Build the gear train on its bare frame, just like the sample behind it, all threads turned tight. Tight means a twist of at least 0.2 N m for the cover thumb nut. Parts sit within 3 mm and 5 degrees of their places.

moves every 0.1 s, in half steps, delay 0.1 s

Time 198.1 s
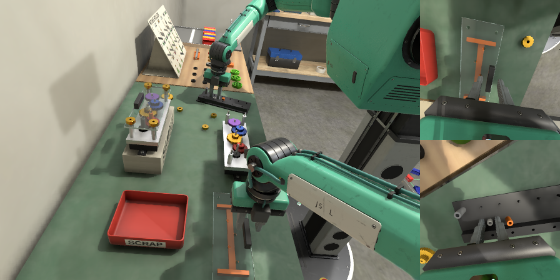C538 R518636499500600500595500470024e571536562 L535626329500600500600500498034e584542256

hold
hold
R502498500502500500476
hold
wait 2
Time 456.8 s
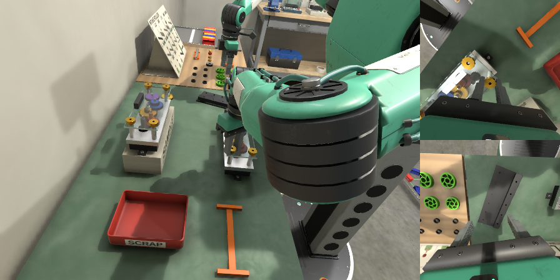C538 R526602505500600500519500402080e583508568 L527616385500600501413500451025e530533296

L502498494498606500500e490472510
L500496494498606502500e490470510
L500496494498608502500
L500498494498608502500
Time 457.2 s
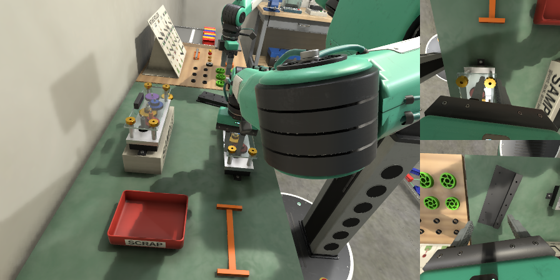C538 R526602505500600500519500402080e583508568 L527616385500600500403500526025e528527298

L500498494498606502500
L500498494498606500500e492472510
Re494498498 L500498494498606500500e492470514
L500498494498606502500e492470514
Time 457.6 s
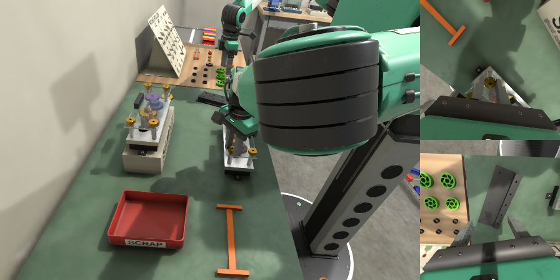C538 R526602505500600500519500402080e583508568 L528616385500600500450500587025e526523300

L500498494500608502500e494472512
L500498494500606500500
L500498494498606500500
L500498496498608502500
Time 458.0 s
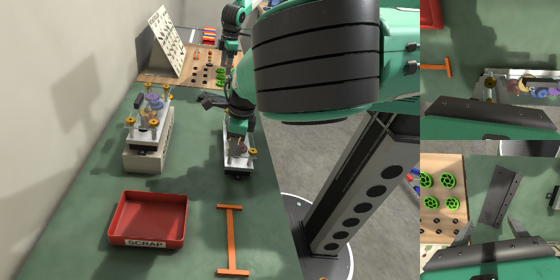C538 R526602505500600500519500402080e584509568 L528616385500600500525500597025e525517303

L500498496500608502500e495472518
Re492494496 L500498496500608500500
L500498496498594500500
L500498496498574500500
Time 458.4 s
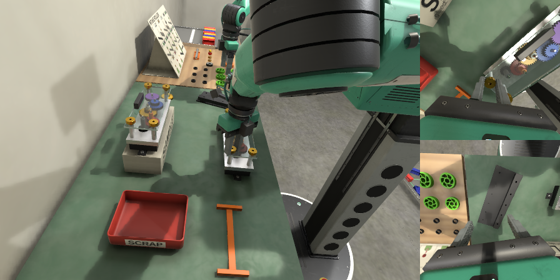C538 R526602505500600500519500402080e584509568 L528616385500600500586500551025e524511306

L500498496500548500500
L500498496500522500500
hold
hold
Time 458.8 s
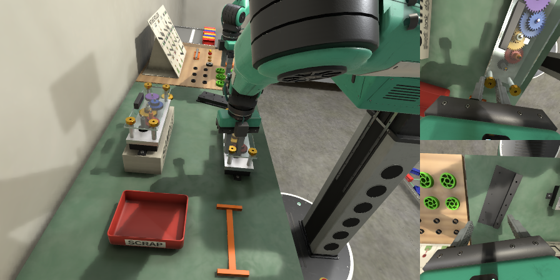C538 R526602505500600500519500402080e583508568 L527616385500600500599500515025e523509308

L500498496500500502515
L500498496500500502511
L502498498500500500500
hold
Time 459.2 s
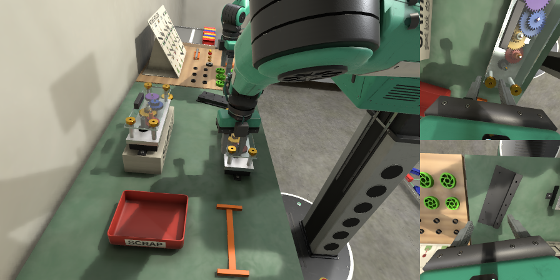C538 R526602505500600500519500402080e583508568 L527616384499600500599501515036e523509307

L502498500500498500500
L502498498500484500500
L502500498500466500500
L502500498500434500500
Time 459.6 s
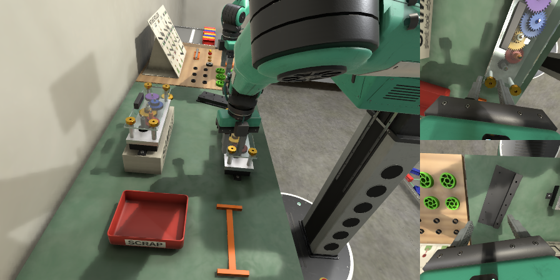C538 R526602505500600500519500402080e583508568 L527616385500600500598501519036e523509307

L502500498500408500500
L502498498500396502500
L502498500500396502500e504522488
L502500500502394500500e506522488
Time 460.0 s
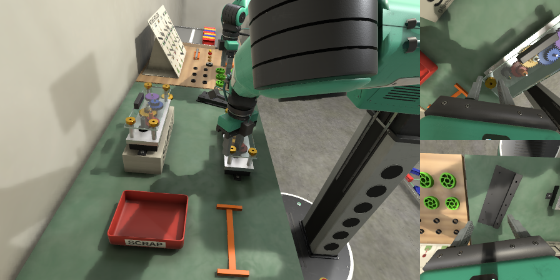C538 R526602505500600500519500402080e583508568 L527616385500600499570501571036e524514305

Re492498496 L502500498502394500500
L502498496500394500500
L502498496500394502500
L504502498500394500500
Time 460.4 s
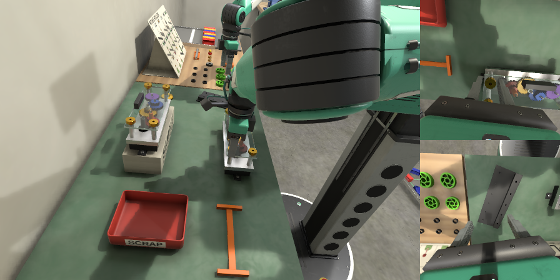C538 R526602505500600500519500402080e583508568 L527615385500600500500500600036e525518302

L502498500500394500500
L502498500500394500500
L502498498500394502500e506522490
L502498498500394502500e506522492
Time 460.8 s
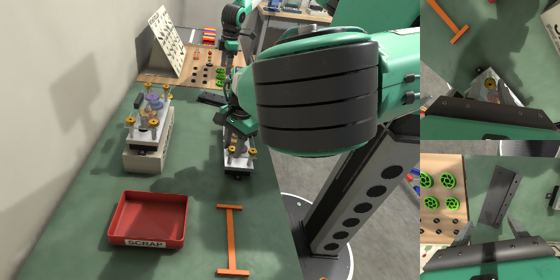C538 R526602505500600500519500402080e583508568 L527616385500600499429500571036e527524299

L500498498502394500500e508522490
L502500498502394500500
L502502498500394500500
L502500500500394500500
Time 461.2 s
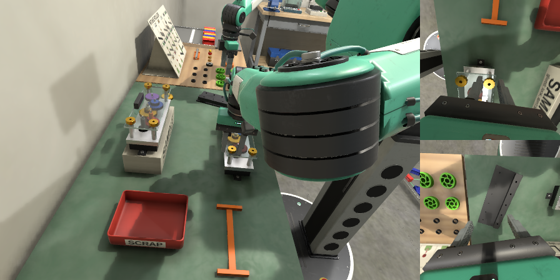C538 R526602505500600500519500402080e584509568 L527616385500600500400500500036e528529297

L502500500500394500500e508526494
L502498498500394500500e508522494
L502498498500394502500e508524494
L504500498502394502500e510528494
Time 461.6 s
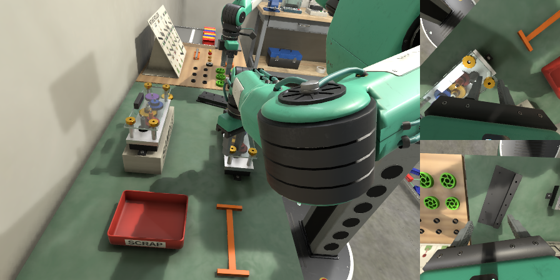C538 R526602505500600500519500402080e583508568 L527616385500600499429500430036e530535296

L502498500502394500500e510526494
L502498498502392500500e510526494
L502500498500394500500e510528496
L502500498500394500500e510528496
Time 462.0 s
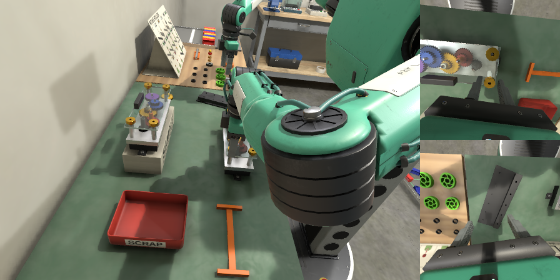C538 R526602505500600500519500402080e584508568 L527616385500600500500500400036e532540294

L502498498500394500500e512528496
L504498498500394502500e512528496
L502498500500398502500e510526498
L502500500502414500500e508524498
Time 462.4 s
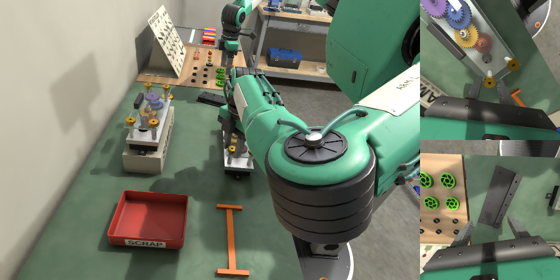C538 R526602505500600500519500402080e583508568 L527615384500600500570500429036e534546293

L502500500502438500500e506518498
L502500500500466500500e504508500
L502498500e500502502
hold
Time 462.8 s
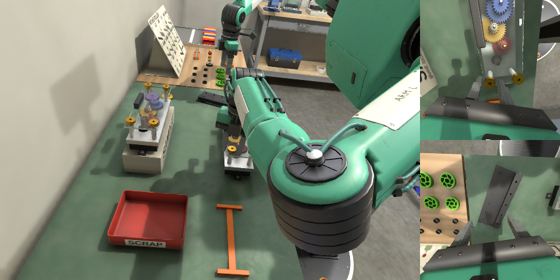C538 R526602505500600500519500402080e584508568 L527616385500600500595500469036e536550293

L502500498500502500464
hold
L502498498
hold
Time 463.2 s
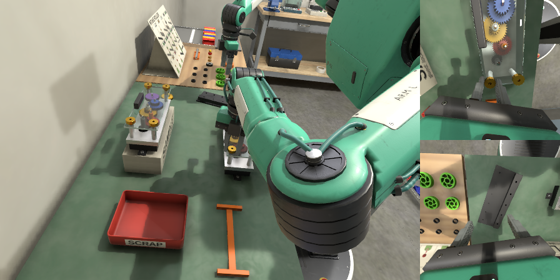C538 R526602505500600500519500402080e584509568 L527616385500600500595500469025e536550293

L502498498500502502500
L502498498500516502500
L502498498500534500500
L502496498500566500500
L502496498500596500500e490472502
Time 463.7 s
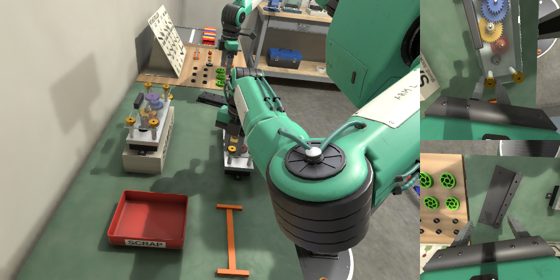C538 R526602505500600500519500402080e584509568 L527616385500600500591500458025e536549293

L502496498500610500500e486466504
L502496498500612500500e486466504
L502498496500612500500e488470504
L502498496500612500500e490470504
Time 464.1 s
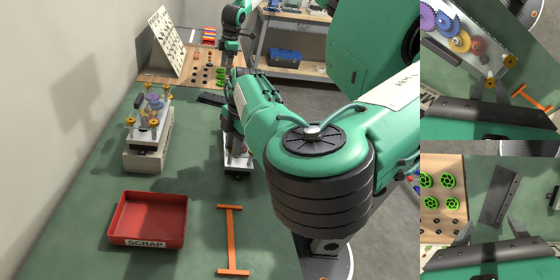C538 R526602505500600500519500402080e584509568 L527616385500600500537500407025e533543294

L502498496498612500500e490472506
L502498496498612500500e490472506
L502498496498612500500e488472506
L502498494498612500500e488472508
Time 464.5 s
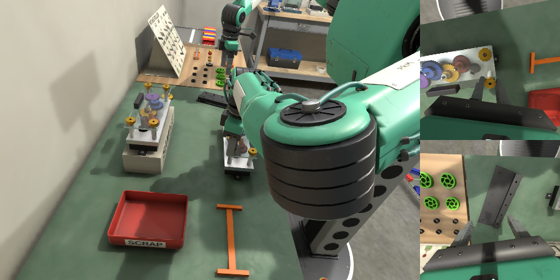C538 R526602505500600500519500402080e583508568 L527616385500600500456500410025e531537295

L502498494498612500500e490472508
L502498496498612500500e490472510
L502498494498612500500e488468512
L500496494498612500500e490472510
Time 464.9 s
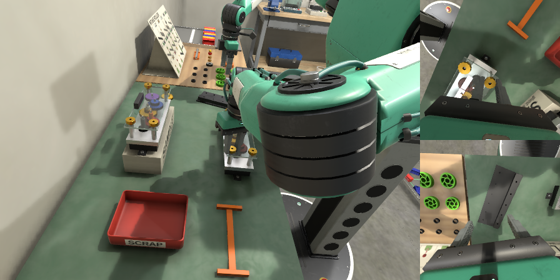C538 R526602505500600500519500402080e583508568 L527616385500600500404500471025e529532297

L500496494498612502500e490470510
Re494496498 L500496494498612502500e490470512
L502496494498612502500e492474512
L502498494500612500500e492470512
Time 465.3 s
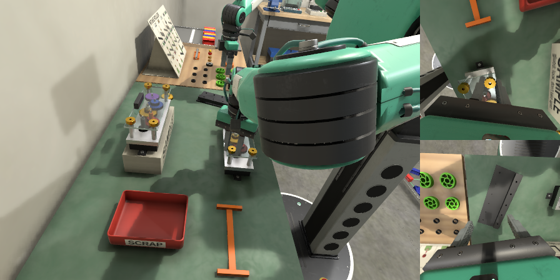C538 R526602505500600500519500402080e584509568 L528616385500600500414500551025e527526299

L502496494500612500500
L500496496498612502500
L500496496498612502500
L500496496500612500500e493470518
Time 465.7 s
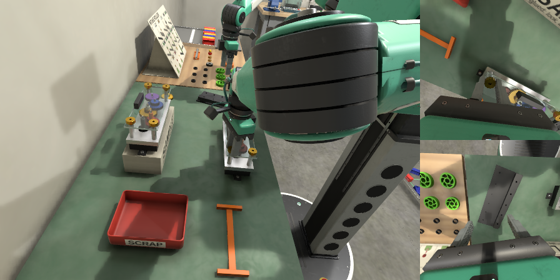C538 R526602505500600500519500402080e584509568 L528616385500600500479500598025e525520301

L500496496500612500500e492466516
L500496496500614500500
L502496496500614502500
L502498496500610502500
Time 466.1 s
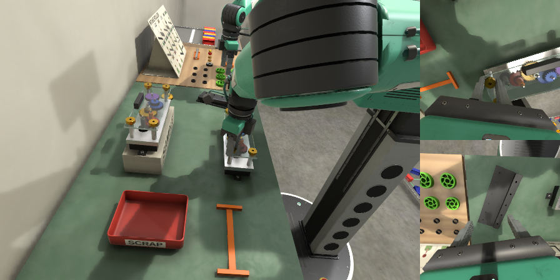C538 R526602505500600500519500402080e583507568 L528616385500600500557500582025e524514304

L502498496498590500500
L500498498498566500500
L500498500500534500500
hold
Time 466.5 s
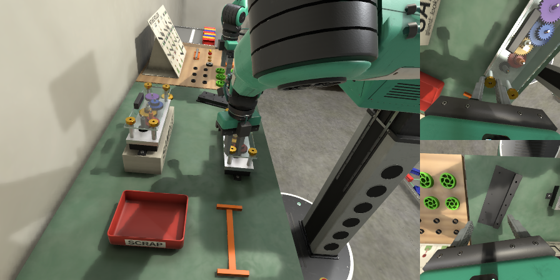C538 R526602505500600500519500402080e583507568 L528616385500600500595500530025e523511307

hold
L502498498500514500500
L502498498500524500500
L500498498500528502500
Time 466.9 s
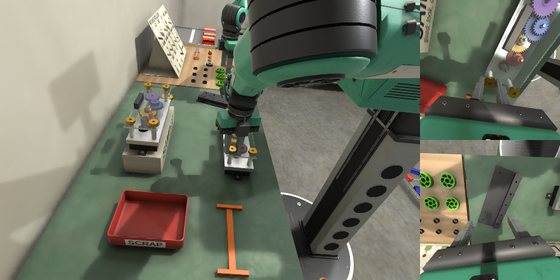C538 R526602505500600500519500402080e583507568 L528616385500600500597500523025e523510307

L500498498500528502514
L500498496500518500513
L502498498
hold
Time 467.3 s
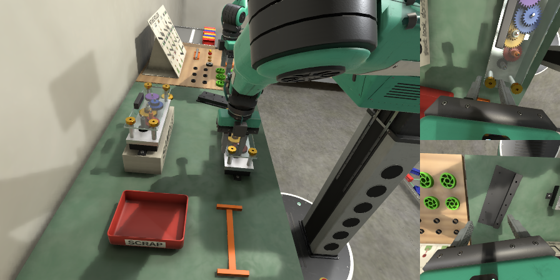C538 R526602505500600500519500402080e583507568 L527616385499600500600501505038e523509308

hold
hold
L502486498500500500505
L502470498
L502454494
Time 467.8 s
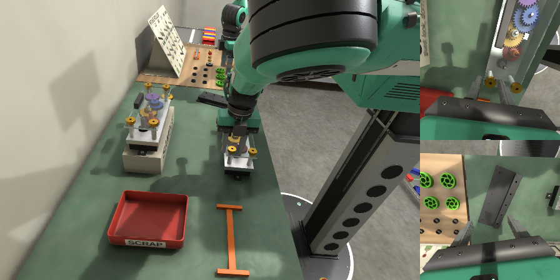C538 R526602505500600500519500402080e583508568 L527615385500600500600500505043e523508308

L504446488500498500507
L505448470500490500500
L509460450500482500508
L508476430500474500500e544482431
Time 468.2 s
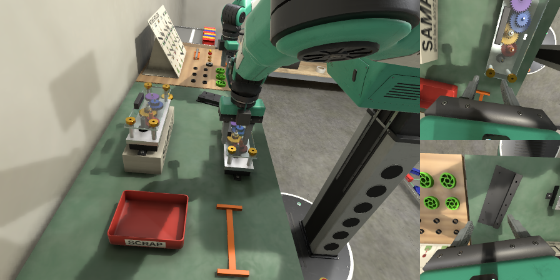C538 R526602505500600500519500402080e583508568 L528605382500600500600501508050e527502302

L506486418500470500509e554488422
L506490418500470500500e560506416
L506492420500470500507e567528410
L506494426500470500500e568528420
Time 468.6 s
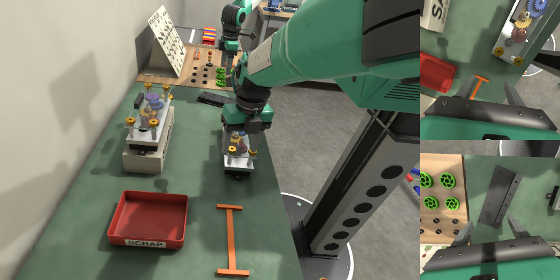C538 R526602505500600500519500402080e583508568 L529601366500600500596500528067e538500286

L506496430500474500504e566526432
L504494442500478500500e558520446
L503494454500482500500
L503494466498488500500
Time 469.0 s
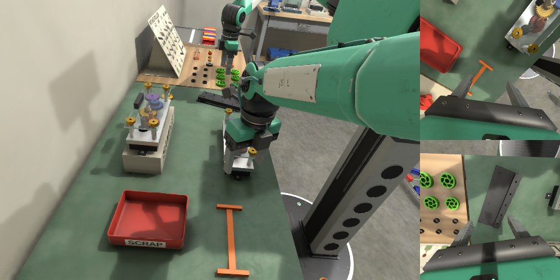C538 R526602505500600500519500402080e583507568 L530600352500600501589500546078e553505270

L501492476498492500500e523512481
L502496488
L502500496500498500505
hold
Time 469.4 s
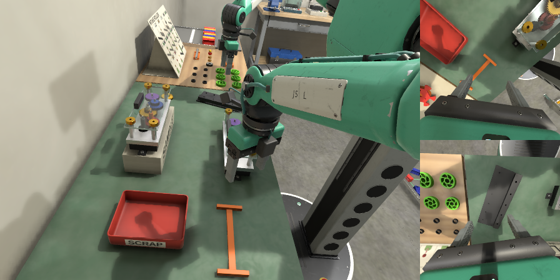C538 R526602505500600500519500402080e583508568 L530599346500600500585500552078e559508266

L502498500500500500497
hold
hold
hold
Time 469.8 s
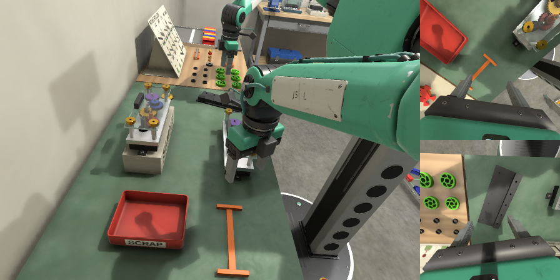C538 R526602505500600500519500402080e583508568 L530599346500600500585500552080e559508266

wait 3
L500500500
hold
L502498500
hold
L502498500
